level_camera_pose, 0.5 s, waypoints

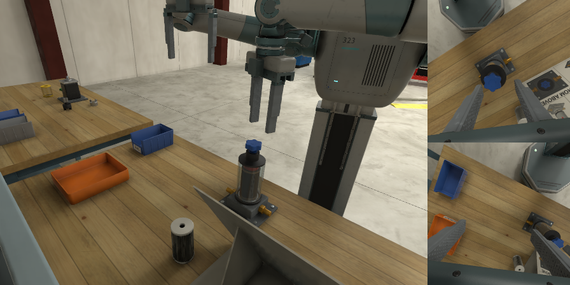R -68 118 795, 0 100 0, 90 0 -44, 128. L 128 244 587, 1 100 0, 41 0 -91, 62. Base. Camera 536, 1 46 89, 100 -2 0
R483530449500600500590500456128 L532561397501600500541500409062 B500500500

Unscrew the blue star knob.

R483529449 L529571400500600500529500404062
